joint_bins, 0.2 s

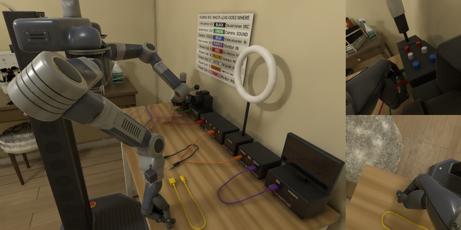R joints 97 94 -141 113 -133 51 50, 251 -495 26, 61 -35 -71, -77 -3 -64, 0, tips 30 55 118, 19 40 121, 6 45 63, -10 43 56, -22 42 51. L joints 19 80 -124 67 -123 89 -17, 558 275 29, 28 18 -94, 11 -98 -15, 1, tips 16 -35 106, 19 -56 108, 7 -45 63, -10 -42 56, -22 -42 51. Torso joints 581. Base. Camera 131 -900 567, 27 87 -43, 96 -29 0

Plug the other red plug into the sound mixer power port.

128 128 128 128 128 128 128 0 128 128 128 128 128 128 128 128 128 128 128 128 128 128 128 128 128 128 129 128 128 128 1 128 128 128 128 128 128 128 128 128 128 128 128 128 128 128 128 128 128 128
